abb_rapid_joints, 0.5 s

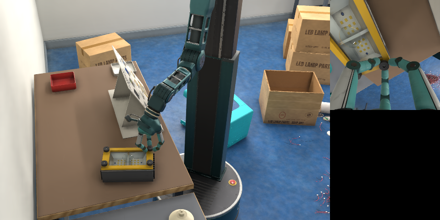R joints 3 9 84 -18 -58 -151, 492 -51 96, -1 0 -100, -89 46 1, 24, tips 0 -22 152, 16 9 151, -17 10 153. Torso joints 844. Base. Camera 1525 489 1117, -74 -34 -58, -42 91 0
MoveAbsJ [3.2,9.3,83.9,-17.9,-57.8,-151.4], vmax, fine, tool0;
g_MoveTo 23.7;
Set_thumb [0.0,-22.4,151.7];
Set_index [16.1,9.3,151.5];
Set_middle [-16.9,9.8,152.7];
Set_torso [844.2];
Set_base [0.0,0.0,0.0];

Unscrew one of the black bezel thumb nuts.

MoveAbsJ [-2.6,20.6,67.9,-40.0,-89.7,-88.3], vmax, fine, tool0;
g_MoveTo 40.3;
Set_thumb [0.0,-27.9,152.2];
Set_index [23.6,13.9,152.3];
Set_middle [-26.0,15.1,152.5];
